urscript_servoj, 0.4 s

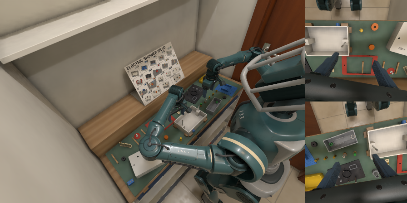R joints 94 44 -84 117 -82 97 -108, 388 -147 206, 0 1 -100, -4 100 1, 79. L joints 96 42 -86 113 -83 95 -122, 408 144 207, 1 0 -100, 22 97 0, 83. Torso joints 380. Base. Camera 48 534 936, 56 -38 -74, -66 -74 -13
servoj([1.6479, 0.7608, -1.4612, 2.0379, -1.4397, 1.6845, -1.8920]) # right
rq_move(73) # right
servoj([1.6753, 0.7305, -1.4985, 1.9685, -1.4524, 1.6647, -2.1218]) # left
rq_move(62) # left
set_torso([0.380])
set_base([0.000, 0.000, 0.0000])

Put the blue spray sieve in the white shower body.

servoj([1.5739, 1.0358, -1.5070, 2.0878, -1.5260, 1.6261, -1.2352]) # right
rq_move(77) # right
servoj([1.5811, 0.9237, -1.5399, 1.8052, -1.5948, 1.5770, -2.2165]) # left
rq_move(197) # left
set_torso([0.385])
